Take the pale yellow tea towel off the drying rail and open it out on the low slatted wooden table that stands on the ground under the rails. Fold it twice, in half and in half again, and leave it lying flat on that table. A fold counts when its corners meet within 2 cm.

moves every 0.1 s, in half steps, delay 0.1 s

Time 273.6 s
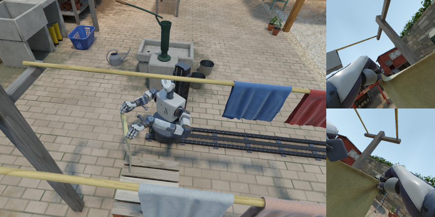C545 R426810535432552449458415469000t516546625i522555627m505550627r487547622l472549609e424865607 L444810473443553437535585539000t515455625i522447627m505450627r488453622l472451609e561832509

R512518416508506490500e545476459 L439516410510500490500e426500514
R512518420506506492500e537462471 L444516414510500492500e422498518
R512518428504506492500e527458481 L450516425508500494500
R510514436504504494500e526454485 L454514433508500494500
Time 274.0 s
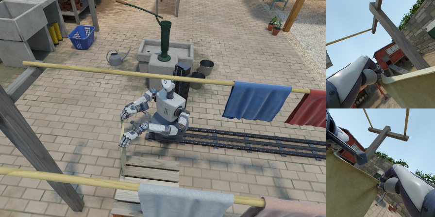C545 R429813519433559455451419467000t516546625i523555627m505550627r487547622l472549609e433860599 L433813456447561441541579545000t515455625i522447627m505450627r488453622l472451609e548831512

R508512446504504494500e524458489 L460512445506500494500
R507510454504502494500e522462491 L467512451506500494500
R507508462502502496500e522468489 L471508459504500496500
R507510470502502496500e516476496 L479508467504498498500
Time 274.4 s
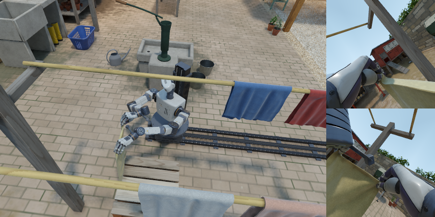C545 R430816509435563459447422466000t516546625i523555627m505550627r487547622l472549609e438851597 L427816446449566444544575549000t515455625i522447627m505450627r488453622l472451609e534832517

R513528480502500496500e504486502 L493528478504498496500
R522550489504496494500e490492508 L514554486506500494500
R536574495504492494500e478496517 L536576491508500492500
R548588495504490494500e479492519 L550588493512500492500
